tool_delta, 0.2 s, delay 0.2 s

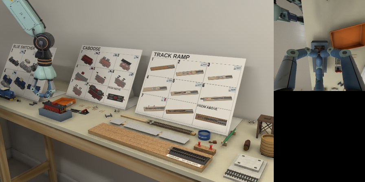R -423 370 1158, -11 99 3, 92 9 39, 8, tips 0 -13 133, 10 6 133, -10 5 133. Base. Camera 451, -1 29 96, 100 2 0

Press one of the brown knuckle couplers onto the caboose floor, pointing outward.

R498500508500499498492t500505497i494495495m505497496 B500500500
